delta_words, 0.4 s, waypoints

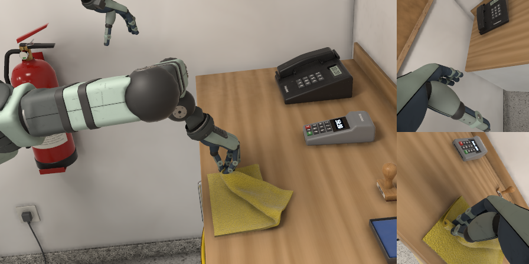R -6 649 966, -6 100 -1, 99 6 11, 0, tips 11 31 105, 18 42 106, 2 44 106, -11 39 103. L -253 419 1294, 0 100 0, -69 0 -73, 81, tips 13 10 103, 18 -89 104, 3 -89 105, -11 -90 102. Camera 686, -5 49 87, 99 10 0

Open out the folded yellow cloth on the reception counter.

R left 11 down 7 away 3 tipaway 0t508544469i497474484m502485491r500501500 L right 0
